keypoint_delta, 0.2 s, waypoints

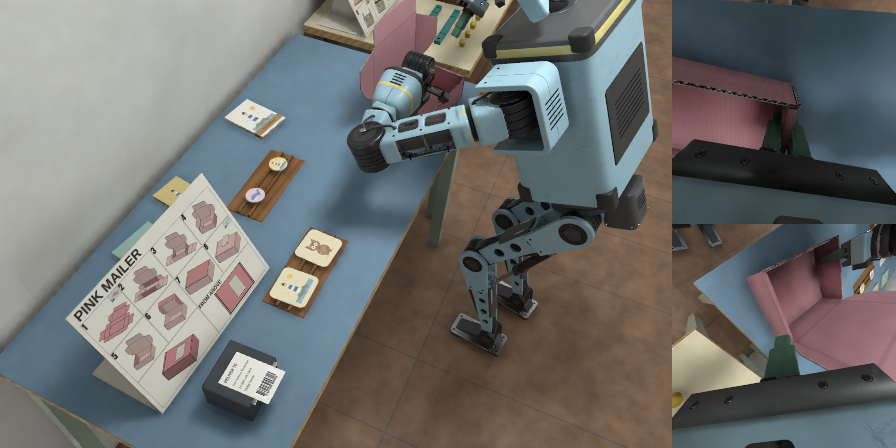R 362 1074 1645, -47 78 -42, -55 -63 -55, 0. L 212 1200 1366, -1 100 0, -59 -1 -81, 9. Base. Camera 2041, 0 77 64, 100 0 0

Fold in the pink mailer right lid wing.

R489508527479480486481476489 L500509501504500502499500494 B500500500
